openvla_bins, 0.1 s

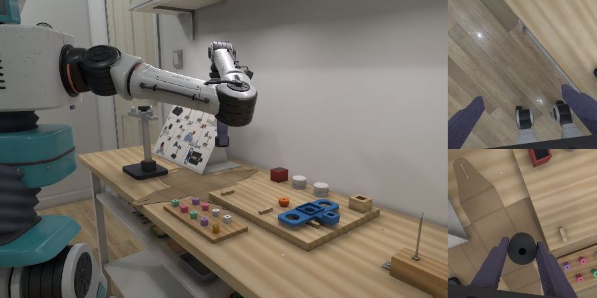R -5 -29 997, 2 98 22, 12 22 -97, 44. L -631 -158 1198, 1 97 23, 100 -2 6, 128. Base. Camera 359, -1 -97 -23

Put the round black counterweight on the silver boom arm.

112 115 132 128 97 120 69 128 128 128 128 128 128 255 128 128 128
